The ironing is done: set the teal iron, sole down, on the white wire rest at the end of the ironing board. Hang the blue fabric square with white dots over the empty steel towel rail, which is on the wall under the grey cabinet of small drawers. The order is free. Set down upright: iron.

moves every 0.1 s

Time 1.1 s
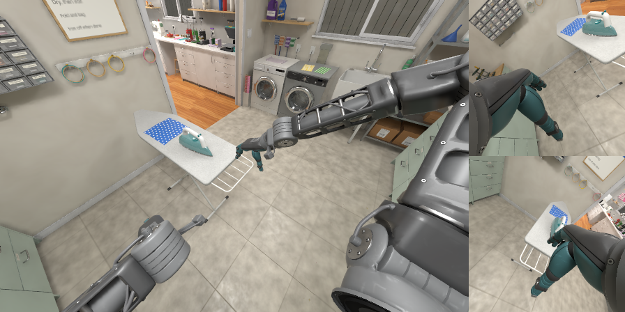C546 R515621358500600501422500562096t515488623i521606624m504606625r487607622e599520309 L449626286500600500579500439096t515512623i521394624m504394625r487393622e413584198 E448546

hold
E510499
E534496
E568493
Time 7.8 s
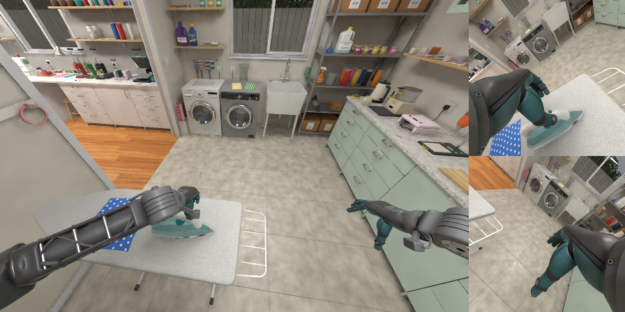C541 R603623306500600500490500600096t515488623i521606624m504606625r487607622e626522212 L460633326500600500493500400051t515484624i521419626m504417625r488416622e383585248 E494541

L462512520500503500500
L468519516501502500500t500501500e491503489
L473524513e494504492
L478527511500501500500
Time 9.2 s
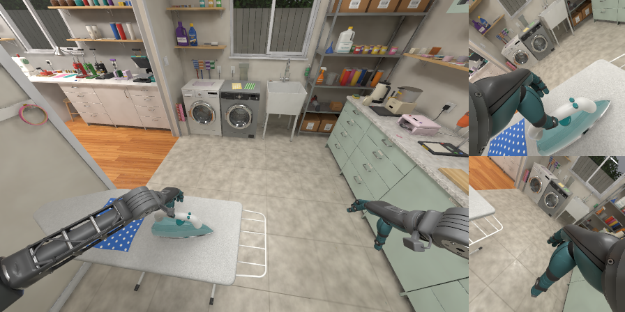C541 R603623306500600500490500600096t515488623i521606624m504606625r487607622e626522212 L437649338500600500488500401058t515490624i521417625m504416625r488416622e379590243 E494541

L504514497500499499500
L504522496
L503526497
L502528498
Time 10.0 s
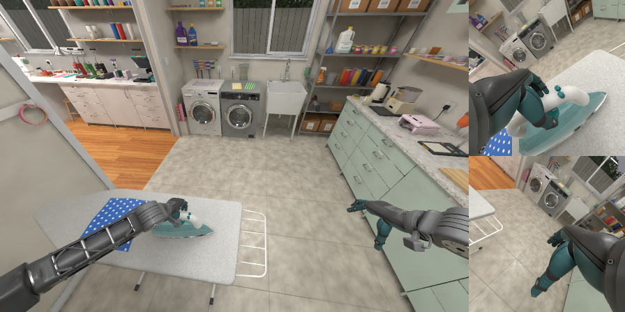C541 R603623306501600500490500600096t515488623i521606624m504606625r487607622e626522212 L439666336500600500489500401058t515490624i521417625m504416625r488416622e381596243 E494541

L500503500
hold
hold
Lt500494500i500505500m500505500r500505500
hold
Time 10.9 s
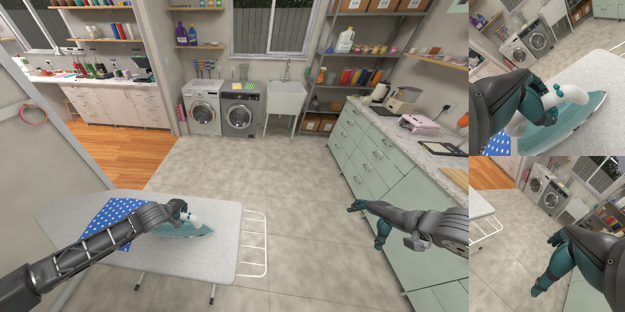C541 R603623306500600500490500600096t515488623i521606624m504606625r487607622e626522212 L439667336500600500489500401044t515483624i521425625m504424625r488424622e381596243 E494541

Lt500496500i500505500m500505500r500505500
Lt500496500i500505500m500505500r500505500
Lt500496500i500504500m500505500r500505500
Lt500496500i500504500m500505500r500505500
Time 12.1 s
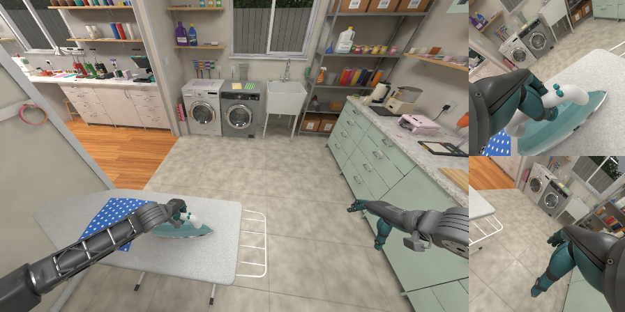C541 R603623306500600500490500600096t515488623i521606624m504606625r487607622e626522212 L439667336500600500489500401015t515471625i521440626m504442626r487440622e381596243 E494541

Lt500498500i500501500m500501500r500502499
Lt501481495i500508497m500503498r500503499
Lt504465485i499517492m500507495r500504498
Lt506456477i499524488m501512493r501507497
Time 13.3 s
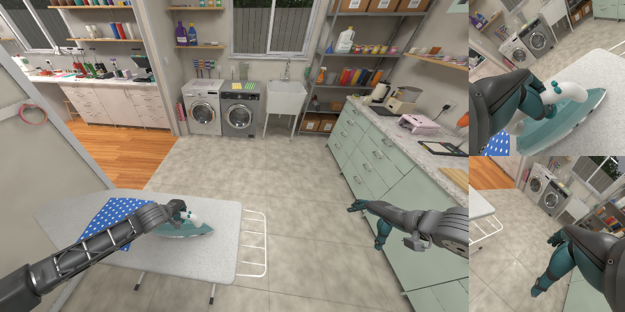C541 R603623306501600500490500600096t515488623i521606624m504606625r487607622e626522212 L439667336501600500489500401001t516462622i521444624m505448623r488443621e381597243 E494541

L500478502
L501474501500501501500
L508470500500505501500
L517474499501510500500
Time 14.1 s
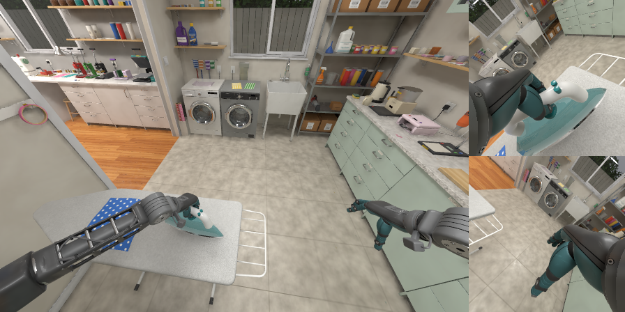C541 R603623306501600500491500600096t515488623i521606624m504606625r487607622e626522212 L456656334501600500457500410001t516462622i521444624m505448623r488443621e383592247 E494541

L540496496501523501500e516500516
L541496496501523500500e517499516
L541496496500523500500
L541496497500523500500
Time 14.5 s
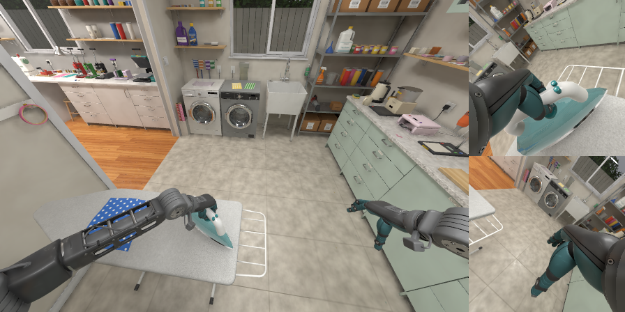C541 R603623306501600500491500600096t515488623i521606624m504606625r487607622e626522212 L474656332500600499429500430001t515462622i521444624m505448624r488443621e391593254 E494541

L541496497501523500500
L541496496501523500500
L541496496501524500500
L541496496500524500500
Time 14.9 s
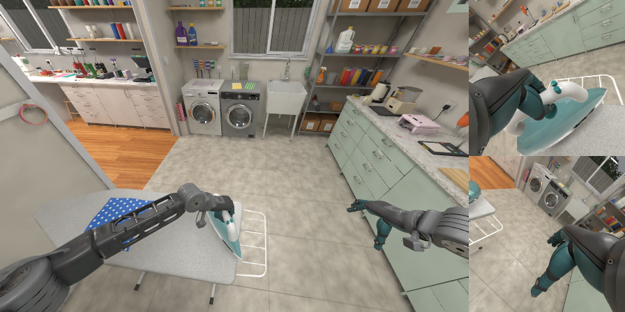C541 R603623306501600500491500600096t515488623i521606624m504606625r487607622e626522212 L489656331500600499411500454001t515462622i521444624m505448624r488443621e402596261 E494541

L541496496501523500500r500507497e535504516
L541496496501523500500e537503515
L541496496501523500500e541503514
L540496496501523500500e544504512
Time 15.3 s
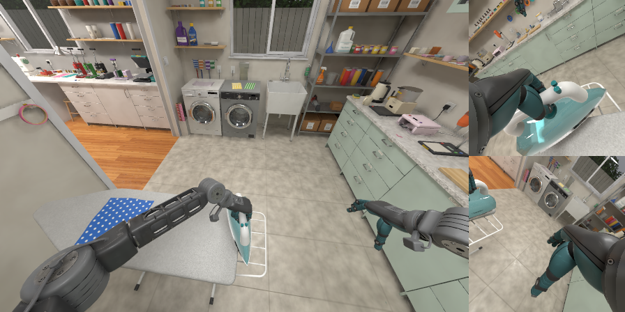C541 R603623306501600500491500600096t515488623i521606624m504606625r487607622e626522212 L506656329500600499401500486001t515462622i521444624m505448624r487443621e418598267 E494541

L536499497501520500500e542502509
L531504497501517500500e539503506
L520509499501512500500e530504503
L511513500501506500500e519505501
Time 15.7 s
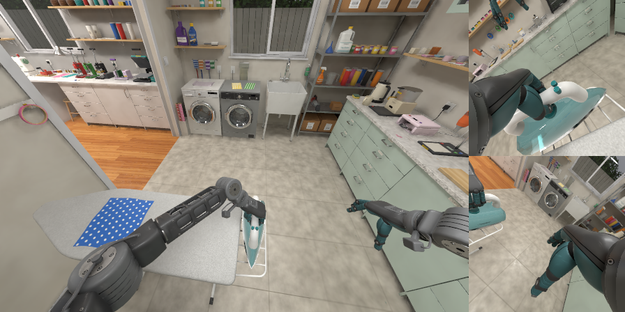C541 R603623306501600500491500600096t515488623i521606624m504606625r487607622e626522212 L519660327500600500401500512001t515462622i521444624m505448624r487444621e435600269 E494541

L504512501501502500500e510506500
L501507500e504504500
L500501501e500500501
Le500498501
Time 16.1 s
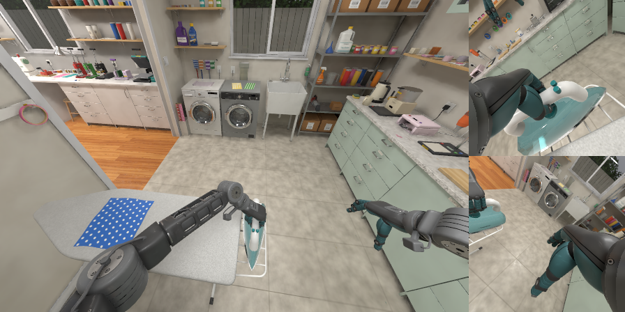C541 R603623306500600500490500600096t515488623i521606624m504606625r487607622e626522213 L520665327500600500401500513001t515462622i521444624m505448624r487444621e438602269 E494541

hold
hold
hold
Lt503468483m500506496r501508497
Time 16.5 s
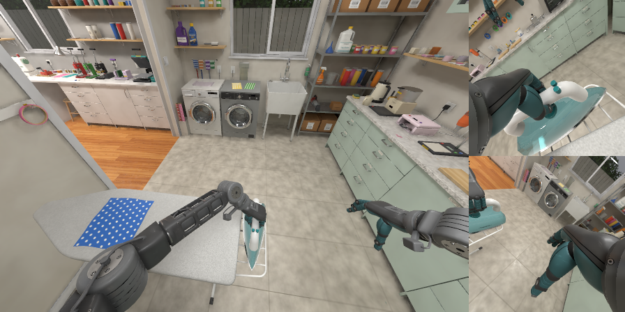C541 R603623306500600500490500600096t515488623i521606624m504606625r487607622e626522212 L520665327500600500401500513001t515462622i521444624m505448623r487444621e438602269 E494541

L501495502
hold
L501495502
hold
hold
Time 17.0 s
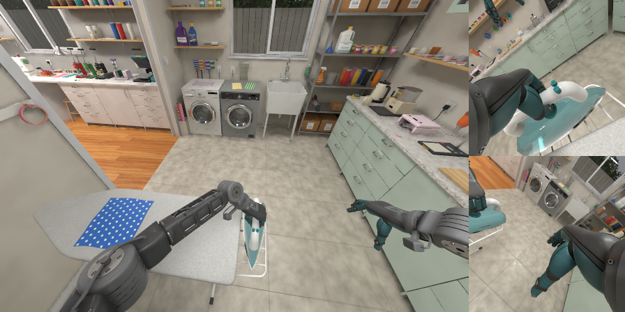C541 R603623306500600500490500600096t515488623i521606624m504606625r487607622e626522212 L520664328500600500401500513001t515462622i521444624m504449623r488444621e438602269 E494541

L500501501
L500507501500501499500
L500512501
L500514501
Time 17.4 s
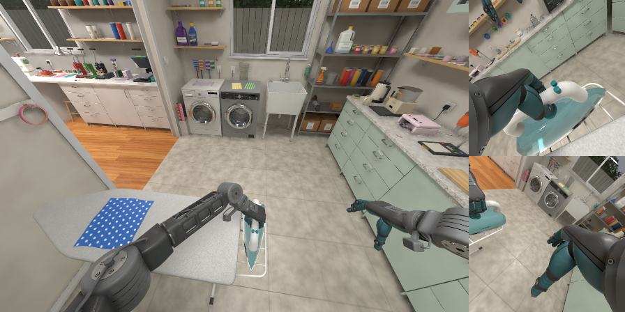C541 R603623306500600500490500600096t515488623i521606624m504606625r487607622e626522212 L520668327500600499401501514000t515462622i521444624m504449623r488444621e440604268 E494541

L500512501
L500508501
L501503502m500505497r501508496
L501501502
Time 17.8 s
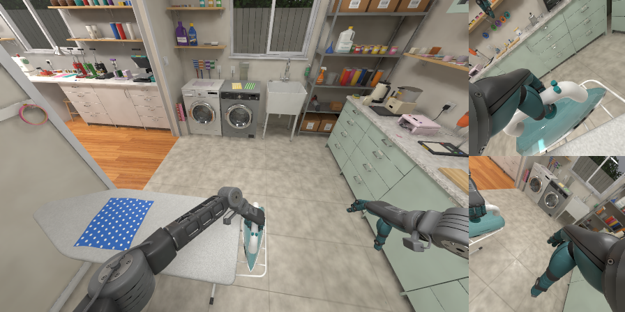C541 R603623306500600500490500600096t515488623i521606624m504606625r487607622e626522212 L520673327500600499401501514000t515462622i521444623m504449623r488445621e441607267 E494541

hold
hold
hold
L500502501t502476490i499517493m501503499r501505498
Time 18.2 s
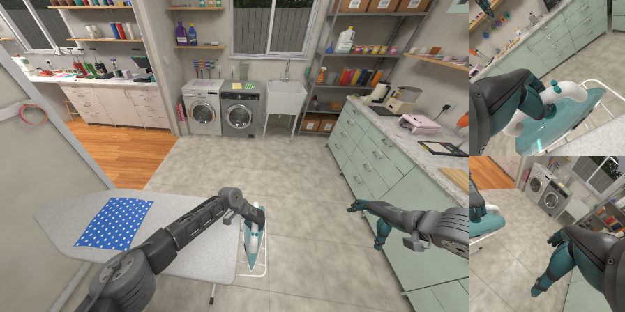C541 R603623306500600500490500600096t515488623i521606624m504606625r487607622e626522212 L520674327501600500401501514000t515461622i521444623m504449622r488446620e442607267 E494541

Lt500492497i500506498m500501500r500502499
L500500501t500502500i500499500m500498500r500498500
Lt500505500i501497500m499495500r500495501
Lt500506500i500495500m499494500r500494501
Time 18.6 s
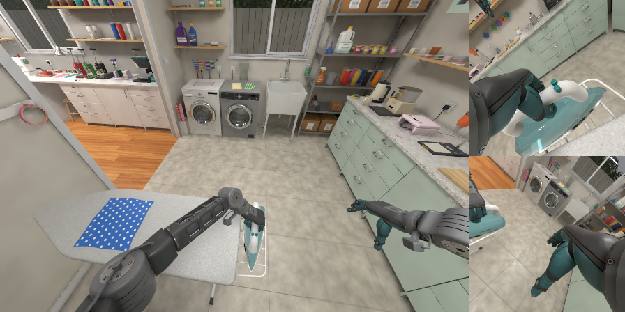C541 R603623306500600500490500600096t515488623i521606624m504606625r487607622e626522212 L520675328501600500401501514003t515463622i521443624m504448622r488445620e442607267 E494541

Lt500520502i500481501m499478502r500480501
Lt500521502i500477501m500481502r500483501
Lt500516502i500485501m501482502
Lm501490501r500492500
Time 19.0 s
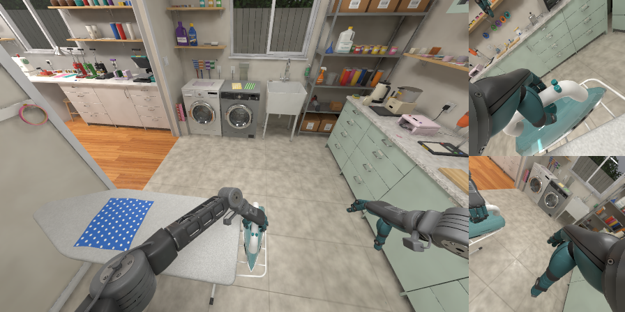C541 R603623306500600500490500600096t515488623i521606624m504606625r487607622e626522212 L520674328501600500401501514043t515483624i521421625m503428624r488426621e442607267 E494541

hold
hold
hold
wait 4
L499500499
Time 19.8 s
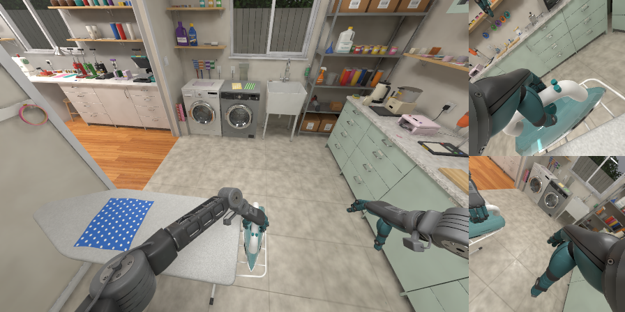C541 R603623306500600500490500600096t515488623i521606624m504606625r487607622e626522212 L520674328501600500401501514048t515485624i521422625m504422625r488421621e442607267 E494541

hold
hold
L501500500
hold
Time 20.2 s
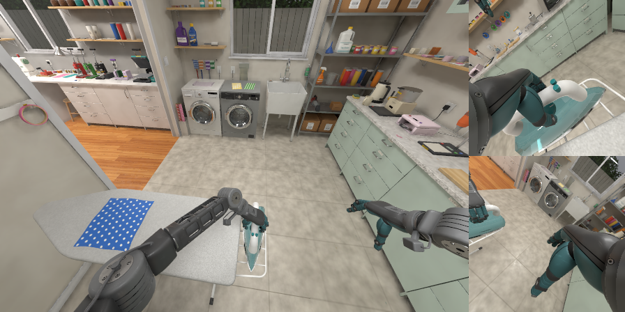C541 R603623306500600500490500600096t515488623i521606624m504606625r487607622e626522212 L520675327501600500401501514048t515485624i521422625m504422625r488421621e441607267 E494541

hold
Re510511494
Re519523488
Re521528487
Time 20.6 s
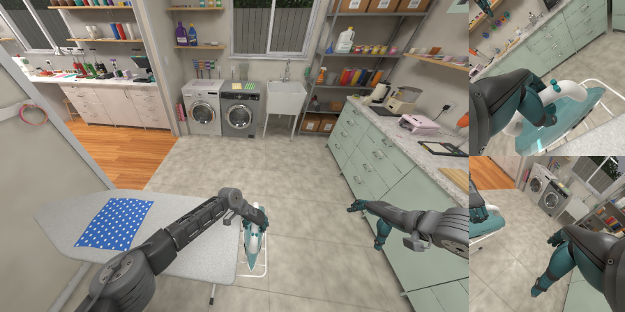C541 R603623306500600500490500600096t515488623i521606624m504606625r487607622e630526210 L520675327501600500401501514048t515485624i521422625m504422625r488421621e441607267 E494541

Re519528488
Re517528490
Re515528492
Re514527492
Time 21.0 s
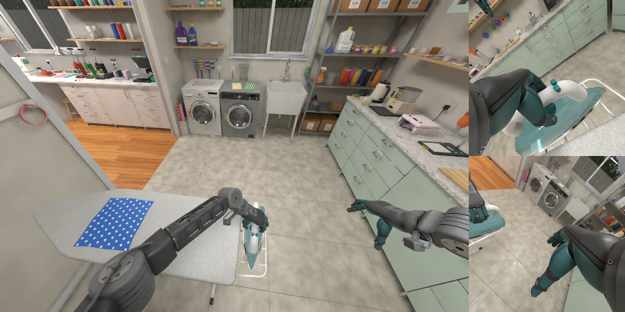C541 R603623306500600500490500600096t515488623i521606624m504606625r487607622e637538206 L520674327501600500401501514048t515485624i521422625m504422625r488421621e441607267 E494541

Re512526493
Rt500503501i500497501m500496500r500497500e510525494 Lt500503500i500496500m500496500r500496500
R498500501t500512501i500488501m500488500r500488500 L501497500t500508500i500492500m500492500r500492500
R496500502m500488500r500488500 L502492499
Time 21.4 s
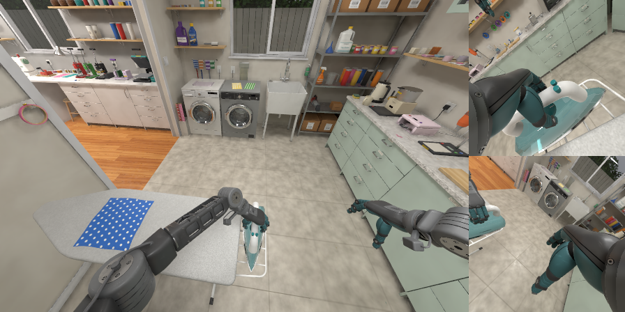C541 R602623306500600500490500600088t515495625i521597626m504599625r488599622e641547203 L520673327501600500401501514057t515489624i521417625m504417625r488416621e441607267 E494541

R493500503t500513500i500488500m500488500r500489500 L503483500e497490505
R490500503t500507500m500494500r500494500 L504473500e495485506
R487501504500501500500t500510501i500495501m500496500r500493500 L503463500e491483506
R486501505t500504500i500498500m500498500r500498500 L500457500500499500500e487481506
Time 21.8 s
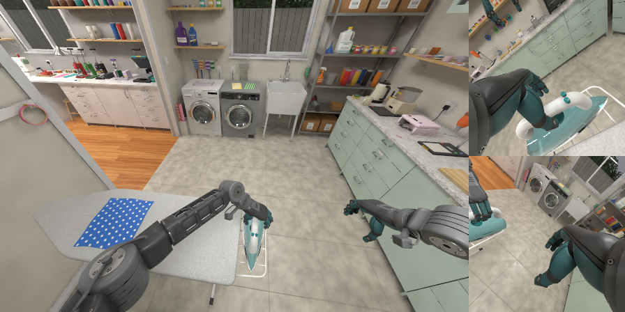C541 R598624308500600500491500600068t515507625i521589626m504590625r488589622e642550206 L521661327501600500401501513063t515492624i521414625m504414625r488414621e439602269 E494541

R482502506t500509500i500496500m500498500r500496500 L492459501499496500500e481481505
R477501508t501522497i500488499m500494499 L485464503499491500500
R470503510500501500500t500501500i500500499m500499500 L477475504500485500500
R464503511t500493500i500502500m500498500 L472483505500480500500
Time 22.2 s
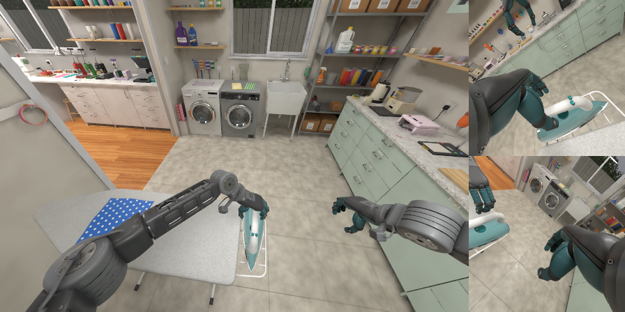C541 R588624311500600500492500600052t515518624i521583625m504587625r488587622e644561214 L514648328500600500400500497063t515492624i521414625m504414625r488414621e428595270 E494541

R460503513500502501500 L468490506499477500500
R457503515e488580543 L467490507499476500500
R454503516500502500500e477575548 L466491507500476500500
R452502516 L466491507500476500500
